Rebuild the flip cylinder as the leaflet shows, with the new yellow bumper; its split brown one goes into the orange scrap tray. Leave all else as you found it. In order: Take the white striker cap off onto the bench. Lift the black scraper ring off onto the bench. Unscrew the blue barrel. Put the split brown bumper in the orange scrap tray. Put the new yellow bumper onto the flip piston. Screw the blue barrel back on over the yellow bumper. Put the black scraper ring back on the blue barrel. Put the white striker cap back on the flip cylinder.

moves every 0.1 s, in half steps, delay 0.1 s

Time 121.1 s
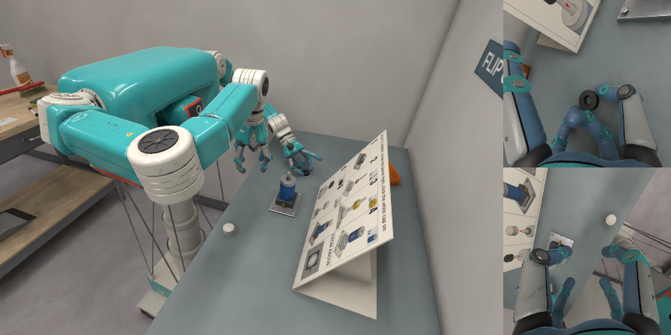C536 R493606394501600500422501563061t500463623i536500623m500537623r463500623e462560326 L551654455548566443424499435037t500525623i598500606m500475623r517500579e497613552

R439584465500488500500
R448590469500488500500
R462590477499488502500
R474586484499490502500
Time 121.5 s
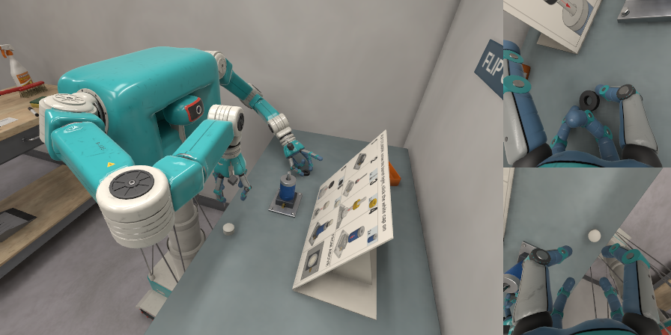C536 R481625386500600500417500555061t500463623i536500623m500537623r463500623e453572318 L550654455548566443424499435037t500525623i598500606m500475623r517500579e497613552

R486570492500494500500
R495546496500496500500
R498524499
R499506502
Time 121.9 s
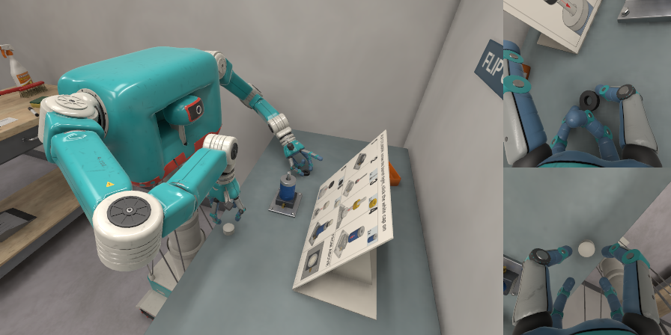C536 R479638384500600500414500551061t500463623i536500623m500537623r463500623e451579317 L550654455548566443424499435037t500525623i598500606m500475623r517500579e497613552

hold
hold
Lt500497500m500504500
Lt500495500m500505501
hold
